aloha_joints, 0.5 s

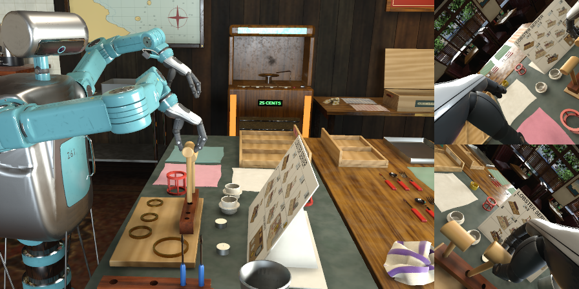R joints 106 10 -86 104 64 -95 91, 467 30 247, 0 -1 -100, 100 1 0, 28, tips 15 24 124, 21 67 125, 4 67 125. L joints 12 112 19 120 104 -66 29, 411 349 353, 0 0 -100, -99 15 0, 96, tips 15 12 123, 21 -106 124, 4 -106 125. Torso joints 328. Base. Camera 567 -1133 601, -1 96 -28, 100 2 1
[0.211, 1.953, 0.329, 2.098, 1.824, -1.155, 0.509, 1.00, 0.015, 0.012, 0.123, 0.021, -0.106, 0.124, 0.004, -0.106, 0.125, 1.853, 0.172, -1.501, 1.810, 1.115, -1.663, 1.593, 0.29, 0.015, 0.024, 0.124, 0.021, 0.067, 0.125, 0.004, 0.067, 0.125, 0.328, 0.000, 0.000, 0.000]

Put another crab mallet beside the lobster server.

[0.212, 1.952, 0.329, 2.099, 1.824, -1.155, 0.509, 1.00, 0.015, 0.012, 0.123, 0.021, -0.106, 0.124, 0.004, -0.106, 0.125, 1.847, 0.167, -1.503, 1.806, 1.105, -1.655, 1.598, 0.14, 0.017, 0.050, 0.117, 0.020, 0.051, 0.120, 0.004, 0.057, 0.121, 0.328, 0.000, 0.000, 0.000]
